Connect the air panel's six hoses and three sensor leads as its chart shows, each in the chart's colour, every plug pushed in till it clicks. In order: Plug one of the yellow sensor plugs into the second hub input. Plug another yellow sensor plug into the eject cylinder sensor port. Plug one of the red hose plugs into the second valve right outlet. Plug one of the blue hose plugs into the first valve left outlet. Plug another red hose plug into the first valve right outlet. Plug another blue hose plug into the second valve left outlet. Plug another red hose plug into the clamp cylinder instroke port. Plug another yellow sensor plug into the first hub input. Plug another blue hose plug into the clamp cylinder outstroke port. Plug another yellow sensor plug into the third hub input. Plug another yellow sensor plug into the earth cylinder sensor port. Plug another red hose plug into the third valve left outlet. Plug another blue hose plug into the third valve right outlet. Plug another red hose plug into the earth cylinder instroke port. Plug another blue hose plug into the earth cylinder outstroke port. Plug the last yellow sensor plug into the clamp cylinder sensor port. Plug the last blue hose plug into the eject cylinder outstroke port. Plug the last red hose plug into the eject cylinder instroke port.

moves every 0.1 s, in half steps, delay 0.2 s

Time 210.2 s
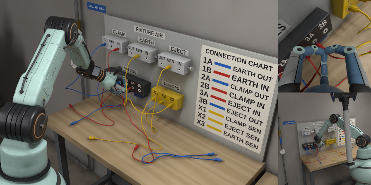C526 R481683621576561524475561425001t500492630i509503633m492503633e426582545

R505500505
hold
hold
R504498503
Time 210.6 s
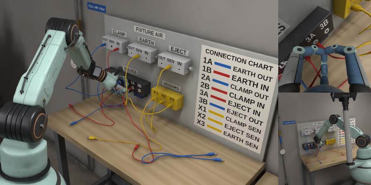C526 R482683622576561524475561425001t500492630i509503633m492503633e426584545

R507498507
R511500511
R514500512
R514500514
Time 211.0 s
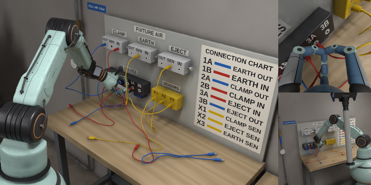C526 R483683623576561524475561425001t500493630i509504633m492504633e427584546

R514500514
R516500516
R516500516t500503499i490495493m510494493
R516500516
